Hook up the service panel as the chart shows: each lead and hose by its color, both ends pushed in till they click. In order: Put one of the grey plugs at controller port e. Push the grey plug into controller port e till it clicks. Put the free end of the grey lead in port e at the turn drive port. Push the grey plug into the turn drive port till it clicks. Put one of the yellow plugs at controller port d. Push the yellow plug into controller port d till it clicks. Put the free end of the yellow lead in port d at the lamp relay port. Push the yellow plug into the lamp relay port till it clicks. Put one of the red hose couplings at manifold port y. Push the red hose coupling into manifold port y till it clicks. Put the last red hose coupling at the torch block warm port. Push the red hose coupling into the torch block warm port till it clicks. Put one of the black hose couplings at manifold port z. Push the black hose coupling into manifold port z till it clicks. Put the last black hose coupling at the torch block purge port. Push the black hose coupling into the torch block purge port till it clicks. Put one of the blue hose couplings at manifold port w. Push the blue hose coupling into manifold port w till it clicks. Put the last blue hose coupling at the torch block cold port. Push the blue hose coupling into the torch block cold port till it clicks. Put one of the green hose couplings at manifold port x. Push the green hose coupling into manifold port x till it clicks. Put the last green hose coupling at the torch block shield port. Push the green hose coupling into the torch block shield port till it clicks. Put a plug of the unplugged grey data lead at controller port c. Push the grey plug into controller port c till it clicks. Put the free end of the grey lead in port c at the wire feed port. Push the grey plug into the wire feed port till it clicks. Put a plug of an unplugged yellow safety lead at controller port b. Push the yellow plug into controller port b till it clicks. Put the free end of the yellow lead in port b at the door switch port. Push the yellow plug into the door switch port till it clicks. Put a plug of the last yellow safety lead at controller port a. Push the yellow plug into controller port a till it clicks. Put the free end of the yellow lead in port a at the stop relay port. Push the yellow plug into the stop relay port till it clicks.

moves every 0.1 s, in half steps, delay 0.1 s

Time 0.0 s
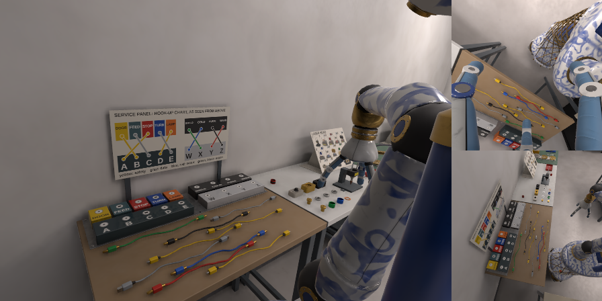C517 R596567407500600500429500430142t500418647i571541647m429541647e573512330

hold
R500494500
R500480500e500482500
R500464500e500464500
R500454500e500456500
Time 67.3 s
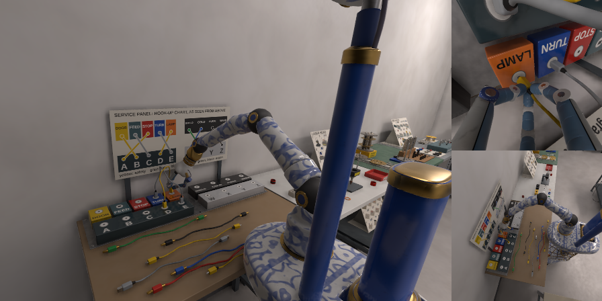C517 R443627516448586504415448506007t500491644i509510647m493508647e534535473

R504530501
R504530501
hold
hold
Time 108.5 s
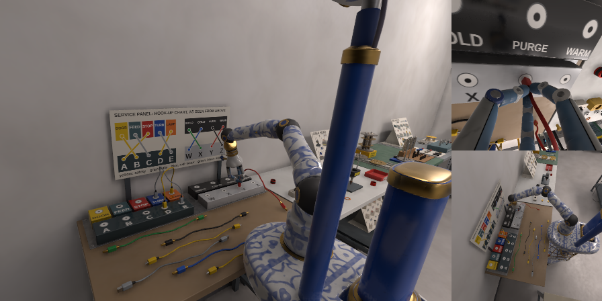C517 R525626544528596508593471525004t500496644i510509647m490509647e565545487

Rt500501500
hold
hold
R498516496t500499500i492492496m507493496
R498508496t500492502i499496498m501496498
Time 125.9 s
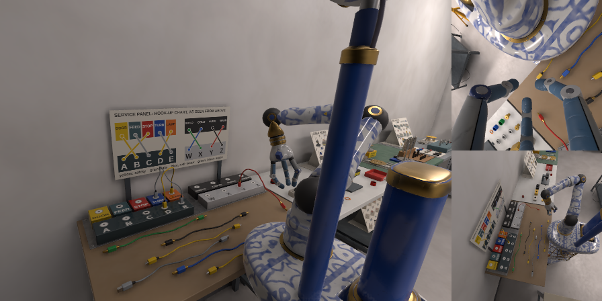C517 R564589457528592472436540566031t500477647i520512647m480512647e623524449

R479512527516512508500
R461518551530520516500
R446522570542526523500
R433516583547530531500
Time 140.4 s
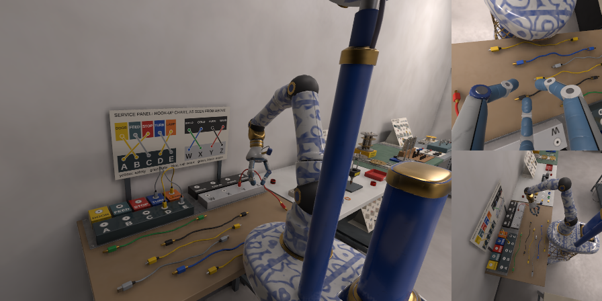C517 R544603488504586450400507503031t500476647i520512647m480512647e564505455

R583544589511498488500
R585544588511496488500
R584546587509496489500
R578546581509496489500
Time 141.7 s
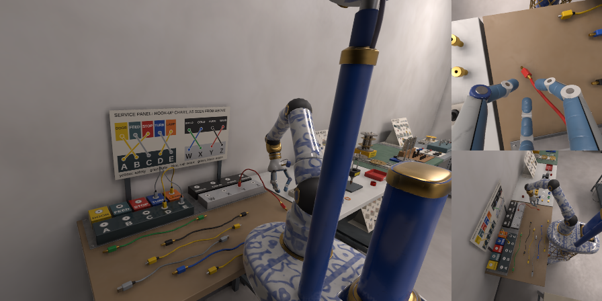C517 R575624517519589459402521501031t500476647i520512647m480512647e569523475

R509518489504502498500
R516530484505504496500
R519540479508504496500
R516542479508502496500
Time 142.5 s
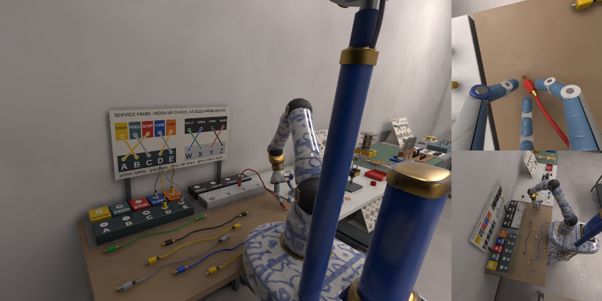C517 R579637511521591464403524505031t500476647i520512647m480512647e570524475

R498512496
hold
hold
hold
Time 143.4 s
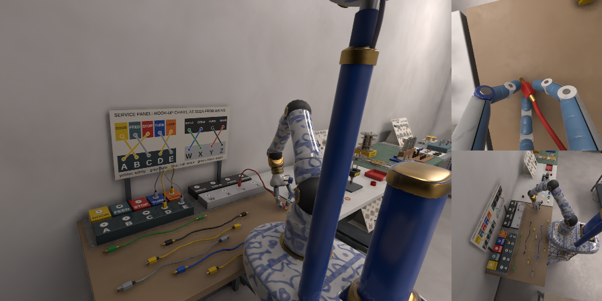C517 R579640510521591464403524505019t500483647i516509647m485509647e569525476

Rt500505500i495498500m505497500
Rt500501499i499499499m501499499
Rt500503498i495497497m505497497
Rt500507496i490494494m510495494
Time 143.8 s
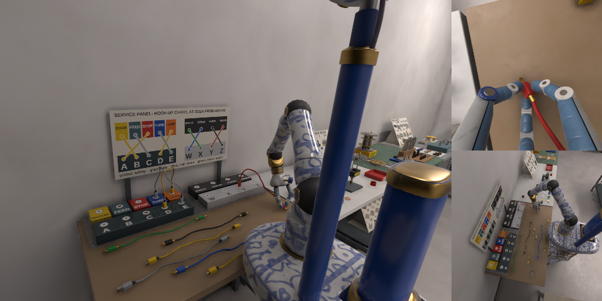C517 R579640510521591464403524505015t500485647i514508647m486508647e569525476

Rt500509496i489494494m511494494
hold
Rt500507497
hold
Ri489495495
hold
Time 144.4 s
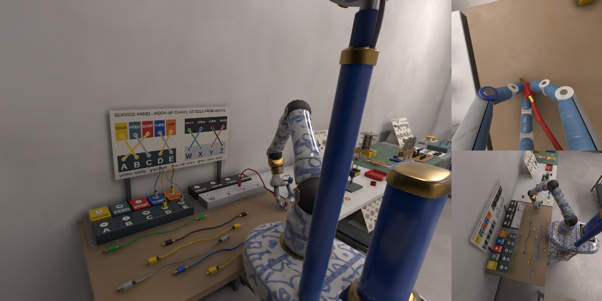C517 R579640510521591464403524505013t500486646i513507646m487507646e569525476

hold
R500490500502502501500t500510495i486493492m514493492
R499480502i485493492m515493492
R494468508505502503500t500510495
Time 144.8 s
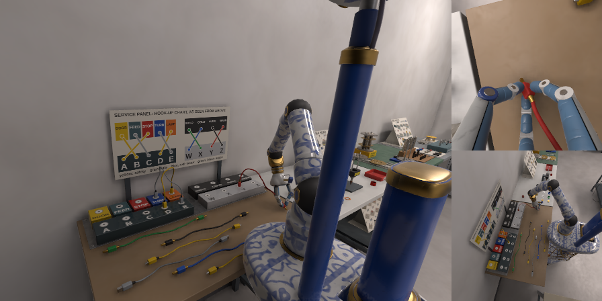C517 R579638510520591465403524506012t500487646i513507646m487507646e569523475

R487460520508504506500
R475458541512508511500
R461462563516510513500
R449468584519512518500
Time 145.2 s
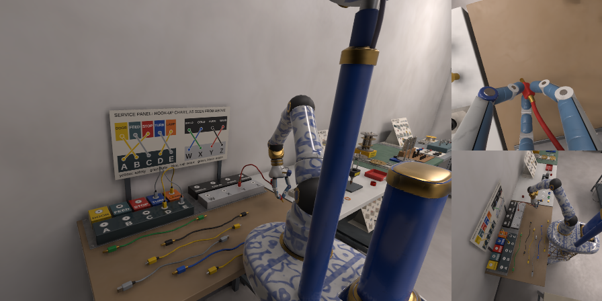C517 R573629519512595472402516513012t500487646i513507646m487507646e570520473

R439474594522514522500
R436476599523516523500
R435478601525516524500
R433480600524516526500
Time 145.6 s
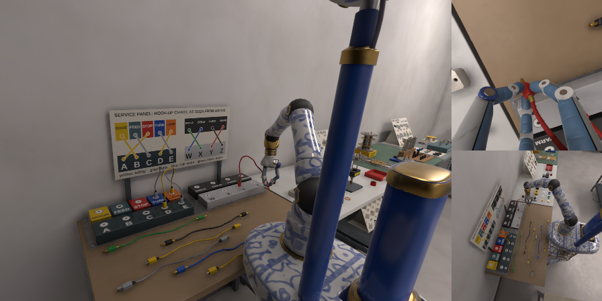C517 R559624541495599488403498524012t500487646i513507646m487507646e571525477

R433482600524514526500
R432484601522514524500
R433486600521516526500
R435490594521516526500
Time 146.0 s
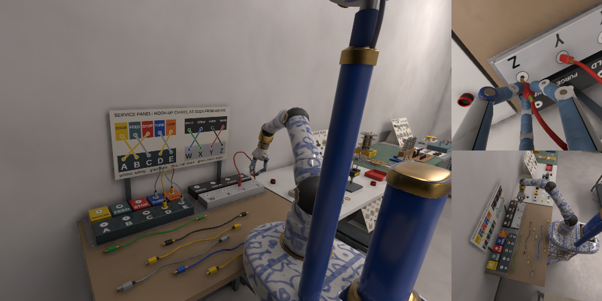C517 R544620563476597505409476533012t500487646i513507646m488507646e570536483

R441496585519514525500
R452506569516510520500
R469518547512508515500i484494491m515494492
R483522525508506510500
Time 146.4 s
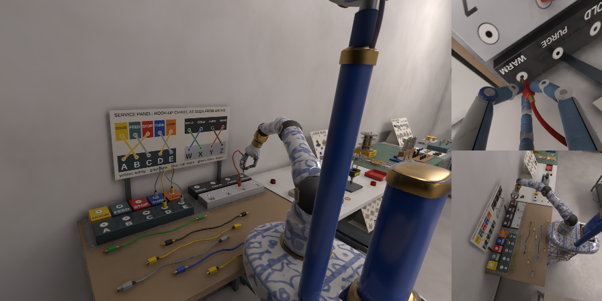C517 R534621578464592517416460536012t500487646i513507646m488507646e568549489

R494520508506502506500
R499514502
hold
R500500500500502500500
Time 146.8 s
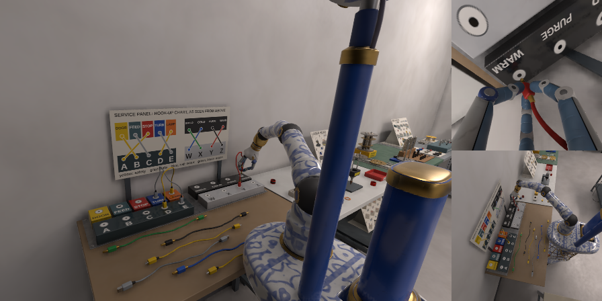C517 R533624580461590519417457536012t500487646i513507646m488507646e569550489

hold
hold
R500508500
R503514499498500499500
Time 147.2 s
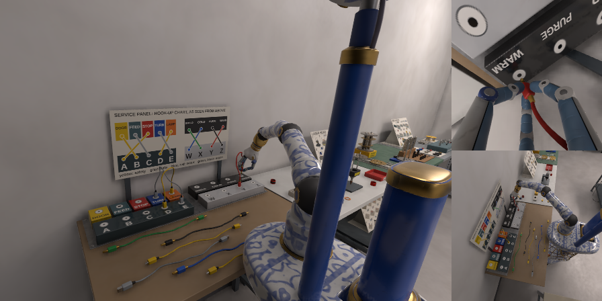C517 R533624580462590519418457537012t500487646i513507646m488507646e569550489

R502514501
R500512500
R498512499i483495492
R500512500
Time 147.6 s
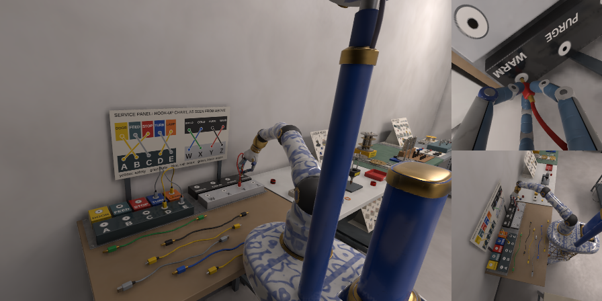C517 R533627580462591519417458537012t500487646i513507646m488507646e568552490

R500512500
R500512500
R500510500
hold
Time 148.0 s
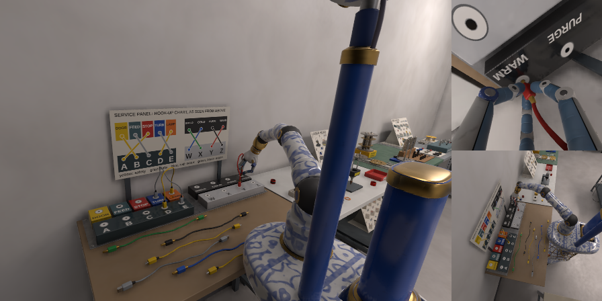C517 R533629580462590519417457537012t500488645i513509646m487508646e569552490

hold
R503508499499500504500
R504508501501500510500
R503508502497500505500
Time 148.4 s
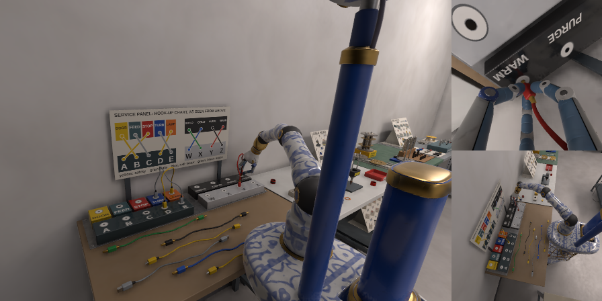C517 R533629580459589519419454537012t500488645i513509646m487508646e571553490

R499504502494500498500
R497504501497500493500
R497504498504500493500
R499504497507500497500i484493491m516494491
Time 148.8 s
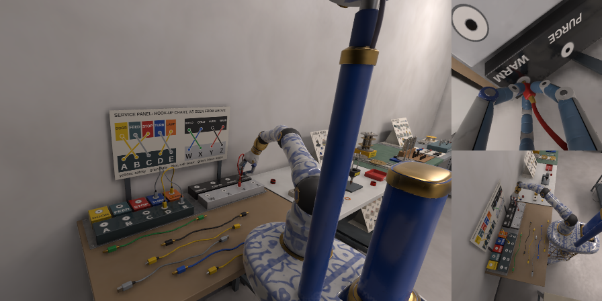C517 R533629580461590519418457537012t500488645i513508646m487508646e569553490

R501506498506500502500
hold
R500506500497500501500
R499504502496500499500
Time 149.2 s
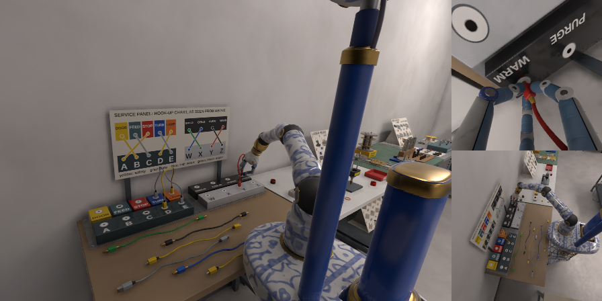C517 R533630579460589520418455536012t500489645i513508646m487508646e570552490

hold
hold
R500502500t500505498i487495494m512495495
R500500500498500499500t500502499i496498498m504498498
R499492502496498492500t500499500i501500500m499500500
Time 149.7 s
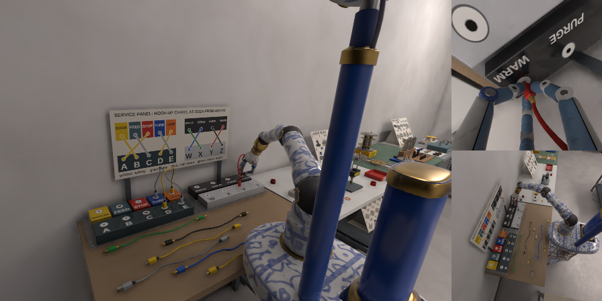C517 R533629580460590519418456537013t500488645i513508646m487508646e570553490

R496482502491498484500i501501500m499501500
R495476504489500481500t500498500i501501500m499501500
R495478504489500481500i500502500m499502500
R497484501493500486500e464586507
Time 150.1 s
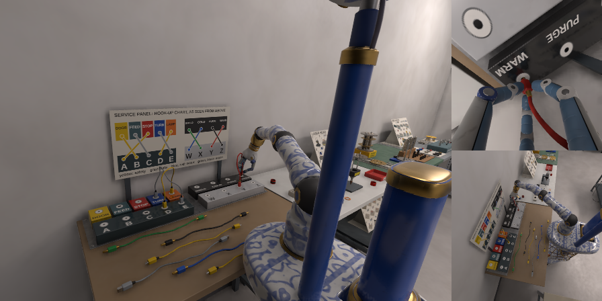C517 R533625580472595512413469539017t500486646i516509647m486509646e561565492

R498494496t500499499i500501499m500500499e484534502
Re494508501
Ri500500499
hold
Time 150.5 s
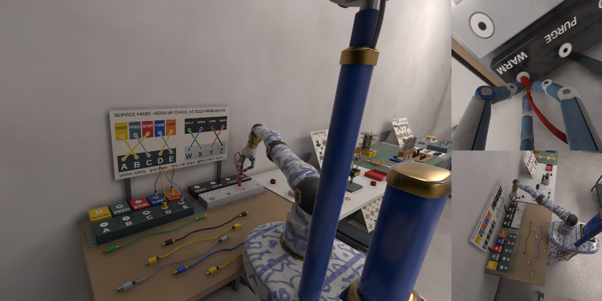C517 R533624580474596511413472540018t500485645i515510646m486509645e559569492

hold
Rt500500502i499499501m500499501
Rt500501502i498498501m501498501
Rt500502501m502498501
Rt500498500i497497500m503498500
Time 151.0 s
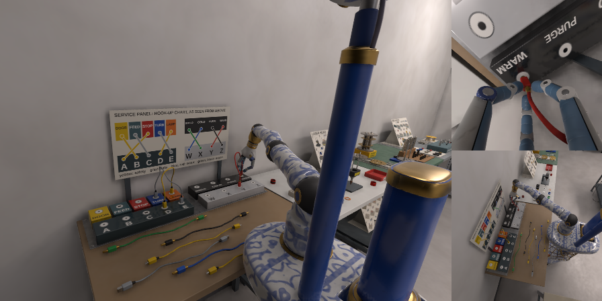C517 R533624580474596511413472540015t500485646i514508646m486508646e559569492

Rt500497500i496497500m504498500
Ri496498500m504498500
Ri496498500m504498500
Ri496498500m504497500
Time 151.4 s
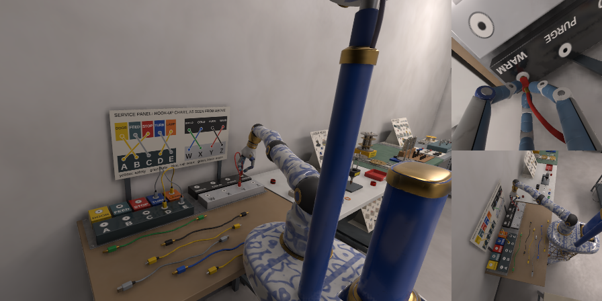C517 R533624580474596511413472540012t500482647i511506647m490506647e559569492

Ri495497500m500500499
Rt500505498i493497496m506496496
Rt500511495i486493491m514492491
Rt500516493i481489486m521489487
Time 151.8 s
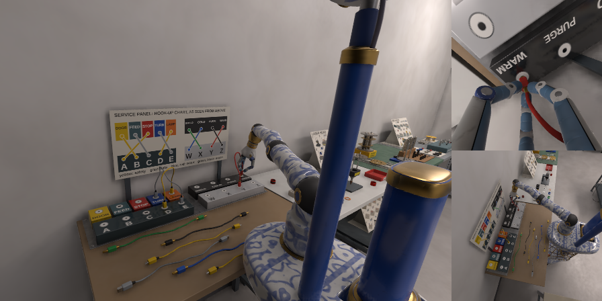C517 R533624580474596511413472540008t500484646i508505646m490505646e559569492

R500504500t500515493
R502508501e504486498
R503514499i481490487e506480502
R503518499
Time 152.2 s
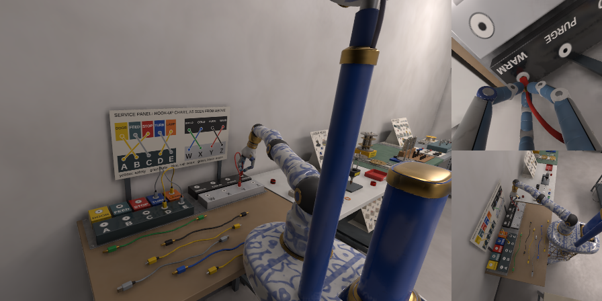C517 R533624579474596511413472540004t500489644i509504646m492505646e560567492

R503524499
R503530499
R504534498
R504536498
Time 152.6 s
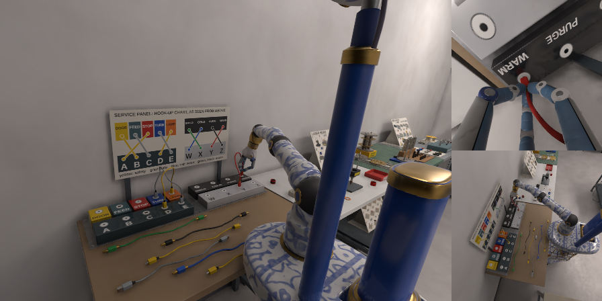C517 R534625579473596512413471539004t500490644i509506646m492506646e561563492

R504536498
R506536499
hold
hold
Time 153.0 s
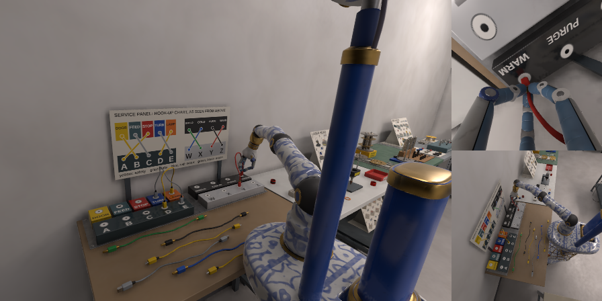C517 R534625579473595512413470539005t500491643i509507646m492507646e562561492

R501536498496500495500
R498536499
R499536502
R499534504
R503534502
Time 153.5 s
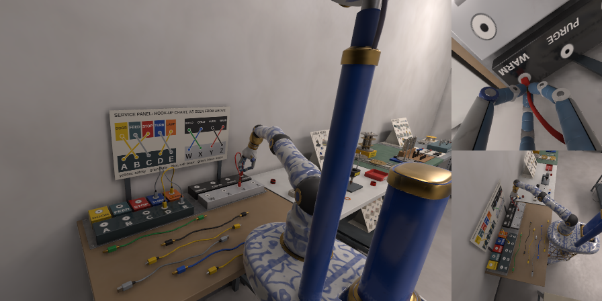C517 R534625579473596512413471539005t500491643i509506646m492507646e561563492

R504534501
R506526499
R503526499
hold
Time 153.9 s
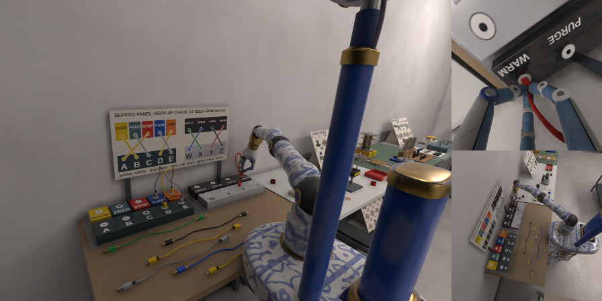C517 R534626579474596512413471539005t500491643i509507646m492508646e561564492

hold
R503516499t500505497i483489489m516488489
R503508499t500498500i493495495m506494495
R503506499t500490503i505502499m494501499
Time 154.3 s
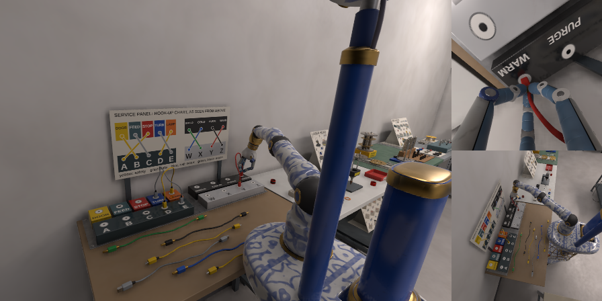C517 R533626579474596511413472540005t500491643i509506646m492507646e561564492

Rt500488503i509504500m489503500
R503502499t500487504i510504501m489504501
R501496498t500494502i508503501m490503501
R502490497t500499501m497501501
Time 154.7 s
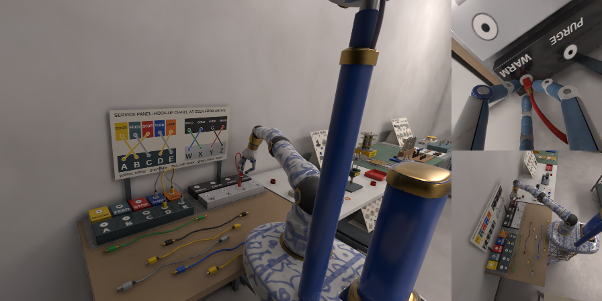C517 R534626579475596511412473540028t500478647i519511646m481511646e561564492

R507484497i501501500
R516474494m502500500
R525462488i499500501
R536450483
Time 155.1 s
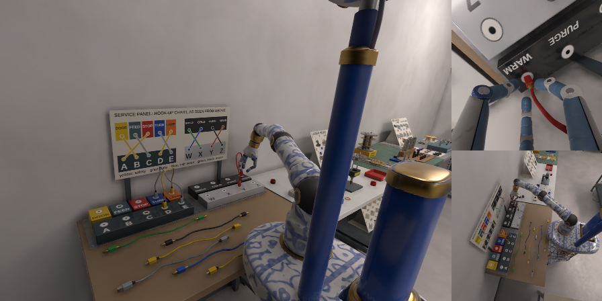C517 R537621578475596511412473540028t500479647i520511647m481511647e564555490

R544446481i498499500
R549438480501498498500
R549428477502496497500
R544418474502496494500
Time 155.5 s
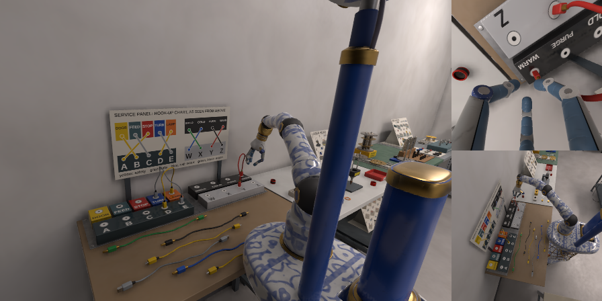C517 R547607573476596512412473538027t500479647i519511647m481511647e570540485

R538420468504494491500
R523440448507488483500
R504468426511482476500
R483496400514474468500
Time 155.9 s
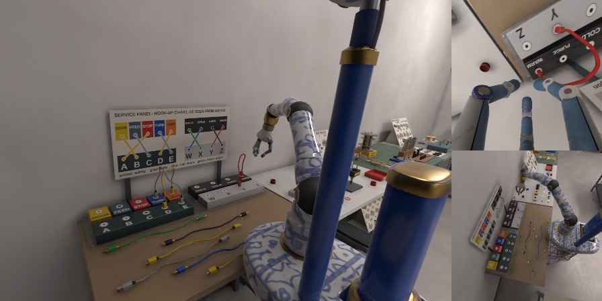C517 R553595563486598517406481529027t500479647i519511647m481511647e570520473

R469518381515470460500
R463528372513468456500
R458532371511468455500
R455538376509470453500
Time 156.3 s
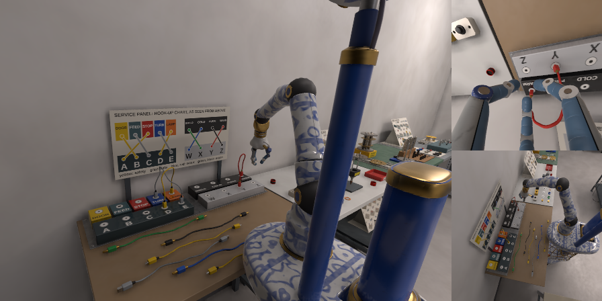C517 R546600536511596527401510505027t500479647i519511647m481511647e560503450

R449544382507470454500
R441552386504472455500
R438558391502474453500
R436560395502476453500
